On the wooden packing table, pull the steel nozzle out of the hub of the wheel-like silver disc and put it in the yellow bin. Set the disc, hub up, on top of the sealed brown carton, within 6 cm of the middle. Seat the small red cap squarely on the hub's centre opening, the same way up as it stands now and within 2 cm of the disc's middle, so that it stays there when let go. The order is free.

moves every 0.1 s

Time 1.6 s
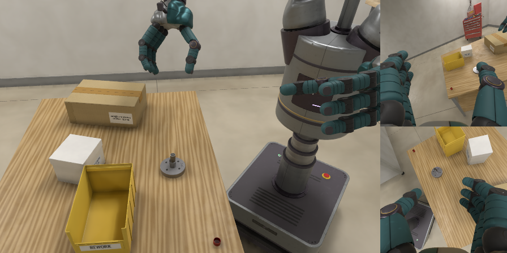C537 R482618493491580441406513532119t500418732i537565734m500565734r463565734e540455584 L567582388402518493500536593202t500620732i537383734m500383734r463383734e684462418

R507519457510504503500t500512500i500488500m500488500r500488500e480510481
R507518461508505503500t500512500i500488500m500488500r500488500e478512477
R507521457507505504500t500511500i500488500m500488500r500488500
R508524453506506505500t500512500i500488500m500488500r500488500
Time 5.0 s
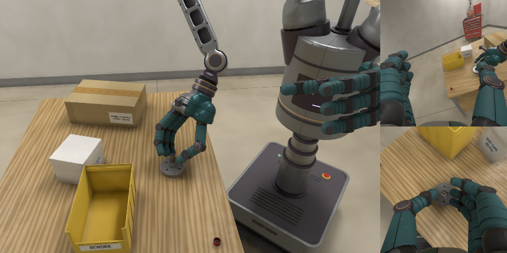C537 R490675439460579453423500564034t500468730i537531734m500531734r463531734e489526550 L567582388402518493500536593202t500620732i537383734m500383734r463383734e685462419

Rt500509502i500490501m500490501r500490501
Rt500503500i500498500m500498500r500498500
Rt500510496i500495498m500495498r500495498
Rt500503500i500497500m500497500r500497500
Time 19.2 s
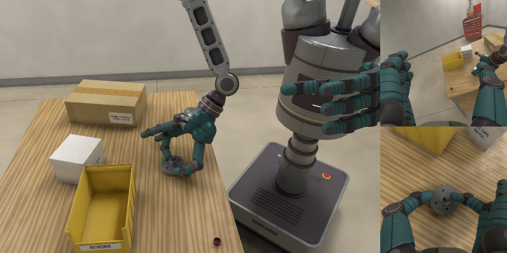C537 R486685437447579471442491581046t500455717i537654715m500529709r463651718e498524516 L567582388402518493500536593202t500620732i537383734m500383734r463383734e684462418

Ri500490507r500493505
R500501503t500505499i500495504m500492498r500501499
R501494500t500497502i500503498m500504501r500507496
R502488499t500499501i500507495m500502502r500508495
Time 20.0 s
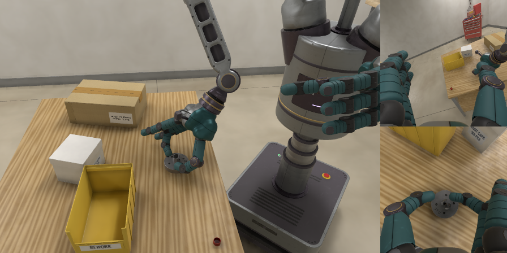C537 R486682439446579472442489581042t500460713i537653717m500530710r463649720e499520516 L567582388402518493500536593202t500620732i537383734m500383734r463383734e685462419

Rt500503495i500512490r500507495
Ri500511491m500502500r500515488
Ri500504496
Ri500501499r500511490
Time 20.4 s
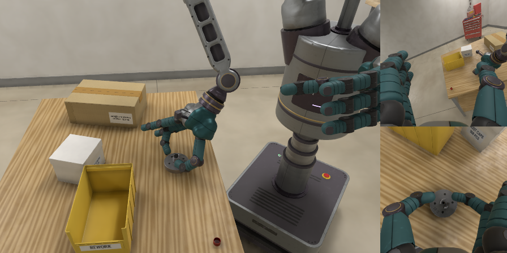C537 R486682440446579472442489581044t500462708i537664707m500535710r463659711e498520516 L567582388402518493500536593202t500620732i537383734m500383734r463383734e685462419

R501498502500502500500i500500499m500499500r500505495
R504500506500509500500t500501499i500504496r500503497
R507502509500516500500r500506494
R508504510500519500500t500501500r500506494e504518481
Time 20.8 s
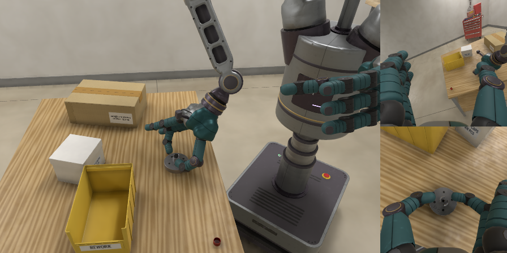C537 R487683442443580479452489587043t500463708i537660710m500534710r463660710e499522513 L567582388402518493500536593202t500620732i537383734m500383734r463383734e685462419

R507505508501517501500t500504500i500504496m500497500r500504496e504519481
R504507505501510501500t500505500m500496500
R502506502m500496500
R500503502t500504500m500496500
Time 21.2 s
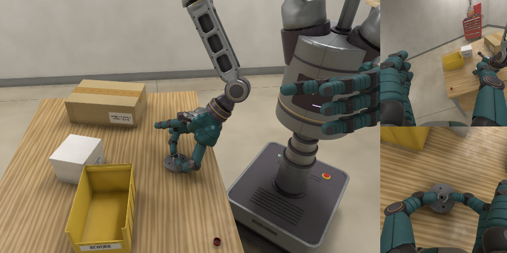C537 R489686444440579489467489594035t500467707i537659711m500531710r463659711e500528508 L567582388402518493500536593202t500620732i537383734m500383734r463383734e685462419

R501500501500500500500m500496500
Rt500503500m500496500
Rt500503500m500496500
Rt500503500m500496500
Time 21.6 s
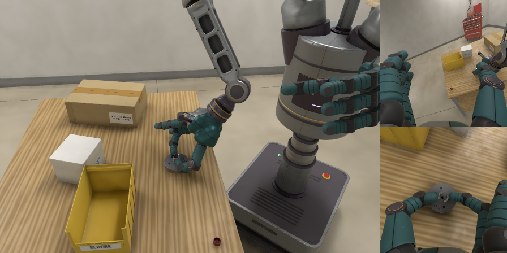C537 R489686444440579488467489594028t500470707i537659711m500526710r463659711e500528508 L567582388402518493500536593202t500620732i537383734m500383734r463383734e685462419

Rt500499500m500496500
Rt500499500m500499500
Rt500502499i500503497m500496498r500503498
R501498502t500505498i500498502m500492496r500498502
R501491502t500507497i500493506m500490495r500492506
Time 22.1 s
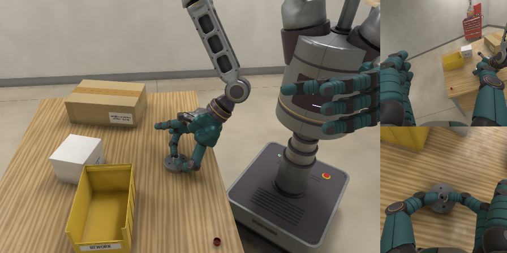C537 R489686444440579489467489594025t500470707i537657713m500523710r463660711e500528508 L567582388402518493500536593202t500620732i537383734m500383734r463383734e685462419

R500482502t500505498i500490508m500493496r500488509
R497471503t500506498i500490507m500492497r500490508
R493463508t500507497i500492506m500491496r500489507
R486459515t500508497m500490496r500489507e500464525
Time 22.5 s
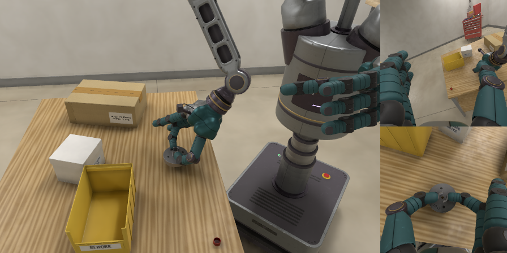C537 R488677446440579488467489594023t500471708i537643724m500523710r463649720e501519512 L567582388402518493500536593202t500620732i537383734m500383734r463383734e685462419

R479458522i500500499m500489495r500494504
R472461528t500508497i500501499
R468464532m500488495
R466468535
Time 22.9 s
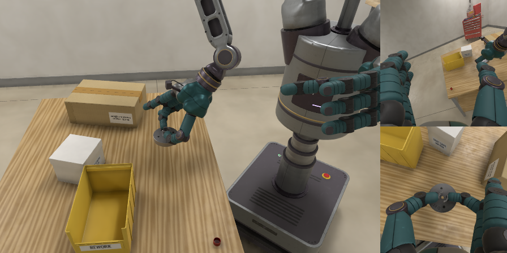C537 R477661456440579488467489594023t500472708i537637727m500523710r463637727e502502527 L567582388402518493500536593202t500620732i537383734m500383734r463383734e685462418

R465471537e505470540
R464474537e506474538
R463476538e507477537
R463478538
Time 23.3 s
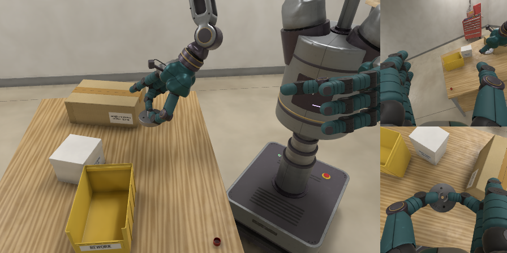C537 R463651471440579488467489594023t500472708i537637727m500523710r463638727e505489544 L567582388402518493500536593202t500620732i537383734m500383734r463383734e685462418

R463480539
R463482539
R463484539
R462486539
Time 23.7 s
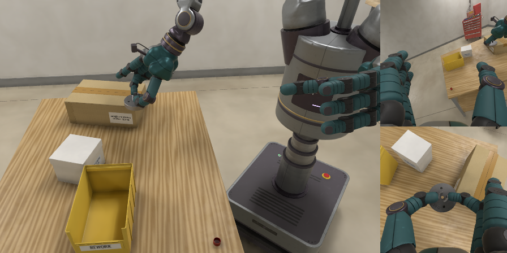C537 R447645487441580488466489594023t500472708i537637727m500523710r463638727e509481557 L567582388402518493500536593202t500620732i537383734m500383734r463383734e685462418

R462487540e505493524
R462489540e504496523
R462491540500501501500e502499520
R461494540e501501517
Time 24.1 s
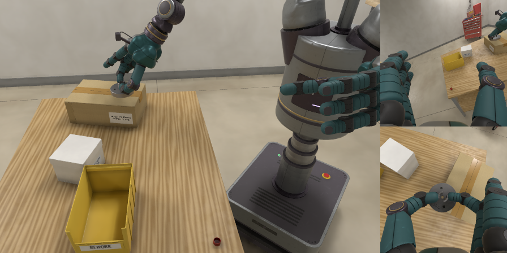C537 R431642504441580488467489594023t500472708i537637727m500523710r463638727e512478567 L567582388402518493500536593202t500620732i537383734m500383734r463383734e685462418

R462496539e498504516
R464500539e496508514
R467504536e493512513
R472510530e489517511
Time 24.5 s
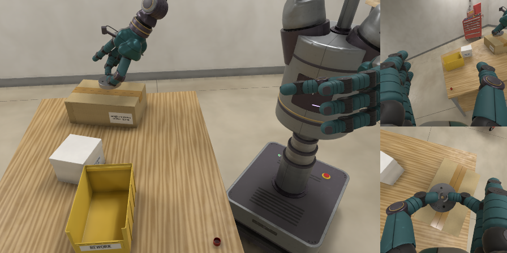C537 R417642518441580488467489594023t500472708i537637727m500523710r463638727e511480574 L567582388402518493500536593202t500620732i537383734m500383734r463383734e685462418

R480514522e487520509
R488515513e487520507
R496513506e489518504
R500506501e493512501
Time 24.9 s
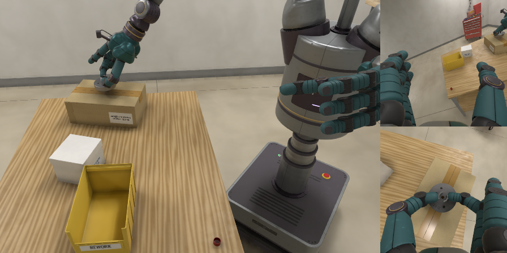C537 R408650527441580488467489594023t500472708i537637727m500523710r463638727e507487578 L566582388402518493500536593202t500620732i537383734m500383734r463383734e684462418

Re496506499
hold
R502496500
hold
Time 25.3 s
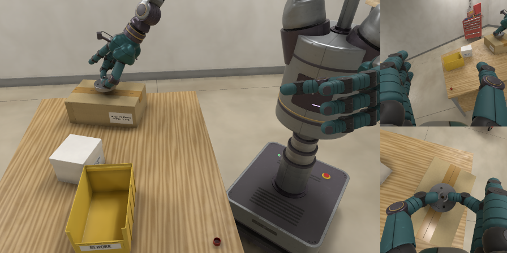C537 R409651527440579489467489594023t500472708i537637727m500523710r463638727e506488578 L567582388402518493500536593202t500620732i537383734m500383734r463383734e684462418

hold
R502497499
hold
hold
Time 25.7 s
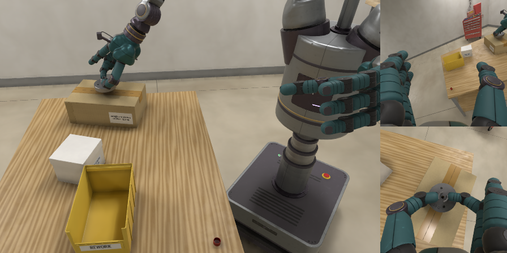C537 R409651526440579489467489594023t500472708i537637727m500523710r463638727e506488578 L567582388402518493500536593202t500620732i537383734m500383734r463383734e684462418

hold
R502503500
R502510500
R502513501
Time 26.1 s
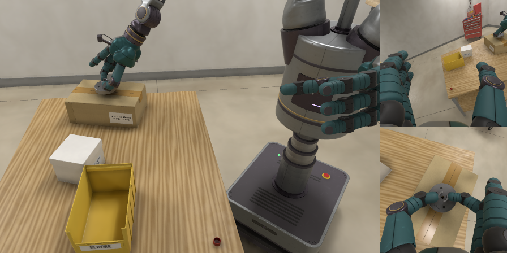C537 R409653526440579489467489594023t500472708i537637727m500523710r463638727e505490578 L567582388402518493500536593202t500620732i537383734m500383734r463383734e684462418

R502511501500500500500
R502507500
R502504500
hold
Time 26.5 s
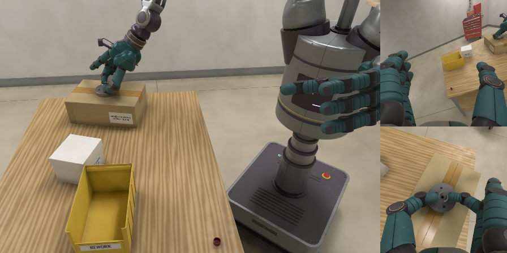C537 R409657526440579489468489594023t500472707i537637727m500523711r463638727e503493579 L567582388402518493500536593202t500620732i537383734m500383734r463383734e684462418

R502501501
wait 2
R502500501t500504498i500503499m500493497r500502499
R502499501t500501500i500501500m500499500r500501500
R502498501t500499500m500501500
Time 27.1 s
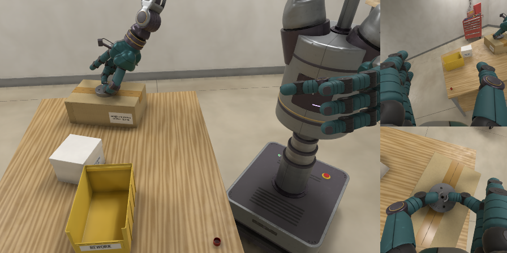C537 R409657526440579489467489594023t500472707i537638727m500524711r463639726e503493579 L567582388402518493500536593202t500620732i537383734m500383734r463383734e684462418

R502498501t500498500m500501500
R502497501t500497500m500502500
R502495500t500500499i500502499m500500499r500502499
R502487500t500495500i500507496m500506499r500506496
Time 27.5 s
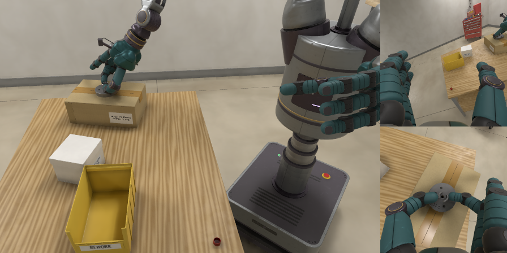C537 R409657526440579489467489594028t500469707i537638727m500526711r463639726e504493578 L567582388402518493500536593202t500620732i537383734m500383734r463383734e684462418

R503480499i500511492r500515489
R509475490501497500500t500497501i500520485m500505500r500517488
R517475478502494499500i500516488r500516487
R526479465502492498500r500511490
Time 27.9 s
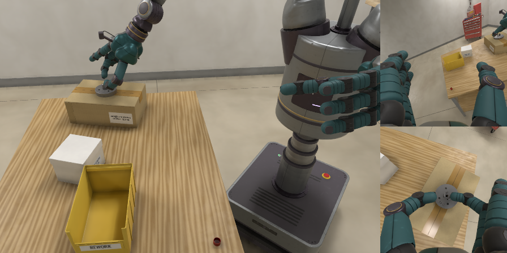C537 R413647520441580486462488592036t500466708i537653716m500531710r463655715e508485576 L567582388402518493500536593202t500620732i537383734m500383734r463383734e685462418

R532485457502491497500r500506494
R535491453503490497500i500507494r500504496
R535493452503490497500i500507494e505491472
R535494453503490497500i500506494
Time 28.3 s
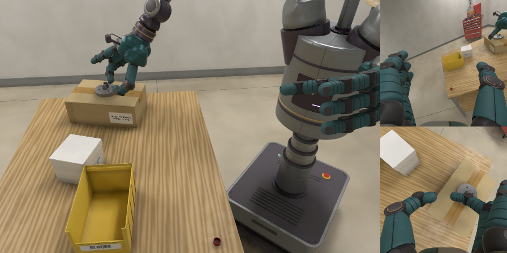C537 R424644504445582482451486586036t500466708i537661710m500531710r463652717e511479566 L567582388402518493500536593202t500620732i537383734m500383734r463383734e684462418

R536495453503490497500r500507494
R536495452503489497500i500503497
R536497453502489497500i500504496
R535497453502490497500i500504496r500506495
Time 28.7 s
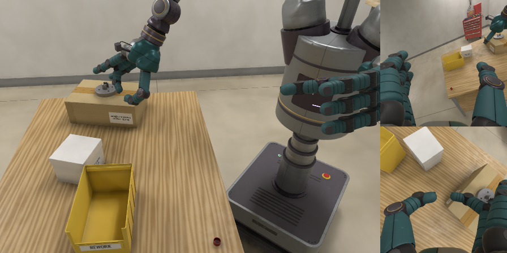C537 R438643483451584477438485577036t500466708i537659711m500531710r463653716e513476555 L567582388402518493500536593202t500620732i537383734m500383734r463383734e685462419

R535498454503490497500i500506494
R535498452503490498500i500506494r500507494e505499467
R535499453502490498500i500506494
R535500454502490497500i500506494r500506494
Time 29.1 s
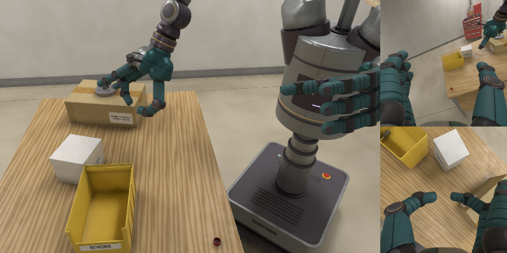C537 R452643464457587474428484567036t500466708i537658712m500531710r463656714e516475543 L567582388402518493500536593202t500620732i537383734m500383734r463383734e685462419

R535500453502489497500r500506494
R535501453503489497500i500507494r500506494
R535502454503490498500r500507494
R535503453502490498500r500507494e508507464
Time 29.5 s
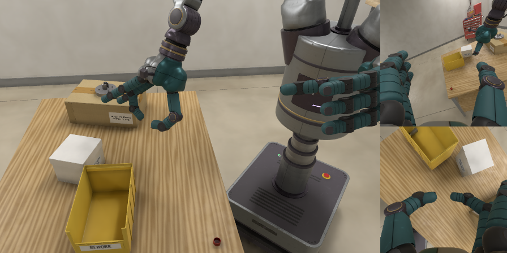C537 R468645441465589471417485554036t500466708i537663708m500531710r463656714e520474528 L567582388402518493500536593202t500620732i537383734m500383734r463383734e685462419

R535504454502490498500e506509467
R534504454502489497500r500506494e504511468
R534504454502489497500r500506494e502514470
R534506453502490498500e499518473
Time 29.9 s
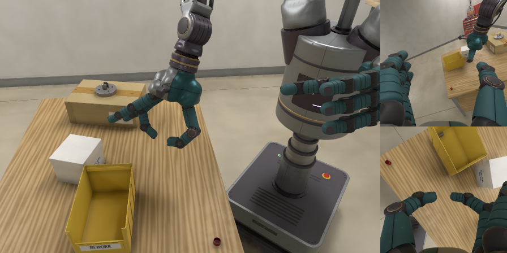C537 R480647424472591470410486542036t500466708i537664706m500531710r463657713e522478515 L567582388402518493500536593202t500620732i537383734m500383734r463383734e685462419

R534508454502490498500r500504497e496523475
R533508454502489498500
R532508455501489498500r500506494
R533510455501490497500r500505495
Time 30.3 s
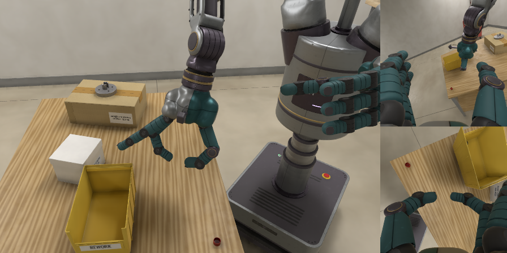C537 R495652402480594471404488526036t500466708i537665706m500531710r463661710e520487505 L567582388402518493500536593202t500620732i537383734m500383734r463383734e685462419

R533512455501490497500
R532515455501490498500
R531518455500489498500
R531521457500490498500
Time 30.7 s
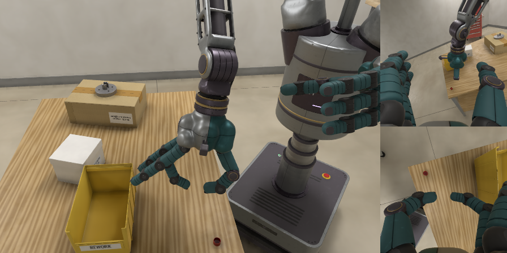C537 R508659383488595472401491510036t500466708i537665706m500531710r463664706e518501494 L567582388402518493500536593202t500620732i537383734m500383734r463383734e685462419

R528524460500490498500
R527529462500490498500
R522533467500491498500
R517535475500492499500e505545477
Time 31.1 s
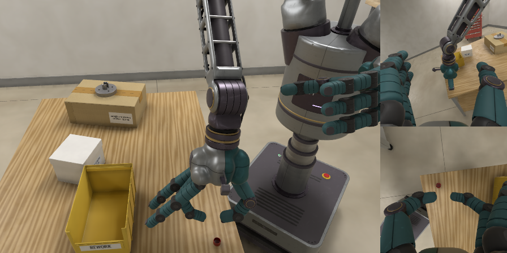C537 R519673367496597475400495496036t500466708i537665706m500531710r463664706e519521482 L567582388402518493500536593202t500620732i537383734m500383734r463383734e685462419

R511533483499493499500e504539483
R506527491498495499500
R501521497498496500500
R498511500
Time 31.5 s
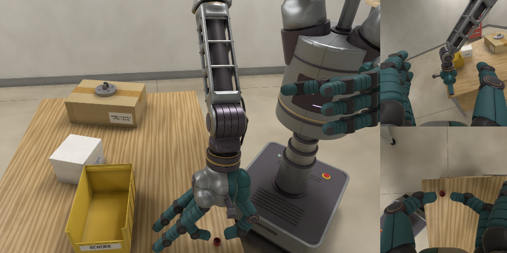C537 R522683363499597475401497489036t500466708i537665706m500531710r463664706e520534477 L567582388402518493500536593202t500620732i537383734m500383734r463383734e685462419

hold
R499498501
hold
hold
hold
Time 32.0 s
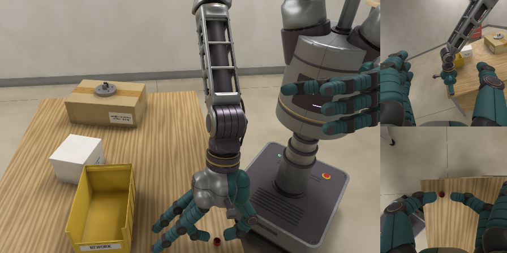C537 R522684363499597474401496489036t500466708i537665706m500531710r463664706e520534477 L567582388402518493500536593202t500620732i537383734m500383734r463383734e685462419

R499498502
R499499503
R499499503
hold
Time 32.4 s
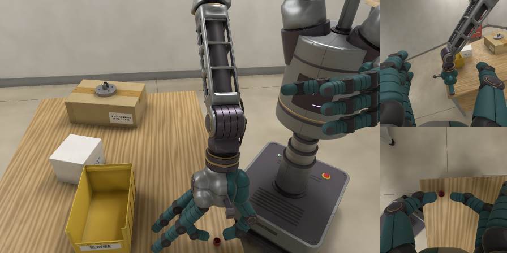C537 R521685364499597474401496489036t500466708i537665706m500531710r463664706e519534477 L567582388402518493500536593202t500620732i537383734m500383734r463383734e685462419

hold
R502504501
R504511502
R505515502
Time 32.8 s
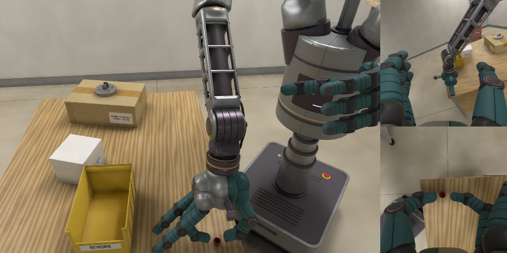C537 R522687364499597474401496489036t500466708i537665706m500531710r463664706e520536477 L567582388402518493500536593202t500620732i537383734m500383734r463383734e685462419

R503513502
R500509502
R499506502
R500503501
